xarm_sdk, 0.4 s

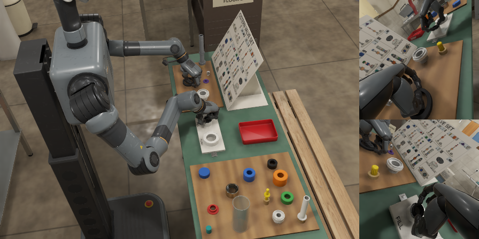R 486 92 28, 0 0 -100, 87 48 0, 15, tips 17 24 108, 26 67 109, 6 44 65, -13 42 57. L 464 375 -1, 0 0 -100, -75 66 0, 0, tips 17 -35 107, 24 -53 109, 6 -45 64, -14 -42 57. Base. Camera 283 -1166 1310, 4 71 -70, 99 -14 -8
right.set_servo_cartesian([486.1, 91.6, 27.7, -179.8, -0.2, 119.0])
right.set_gripper_position(132)
right.move_thumb(16.8, 24.1, 107.8)
right.move_index(25.8, 66.7, 109.1)
right.move_middle(5.6, 44.3, 65.4)
right.move_ring(-13.5, 42.4, 57.4)
left.set_servo_cartesian([463.6, 375.4, -1.0, 179.9, 0.0, -131.3])
left.set_gripper_position(0)
left.move_thumb(17.2, -34.6, 107.1)
left.move_index(24.5, -53.0, 108.8)
left.move_middle(5.6, -45.1, 63.6)
left.move_ring(-13.5, -42.4, 56.8)
base.move(0.0, 0.0, 0.0)

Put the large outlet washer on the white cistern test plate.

right.set_servo_cartesian([486.2, 91.7, 25.6, -179.7, -0.3, 119.0])
right.set_gripper_position(137)
right.move_thumb(16.8, 23.2, 107.6)
right.move_index(25.8, 67.8, 109.2)
right.move_middle(5.6, 44.3, 65.3)
right.move_ring(-13.4, 42.4, 57.3)
left.set_servo_cartesian([464.0, 375.4, -1.7, 179.9, 0.0, -131.3])
left.set_gripper_position(3)
left.move_thumb(18.2, -37.8, 105.9)
left.move_index(24.6, -48.7, 106.4)
left.move_middle(5.6, -45.2, 63.6)
left.move_ring(-13.4, -42.0, 57.0)
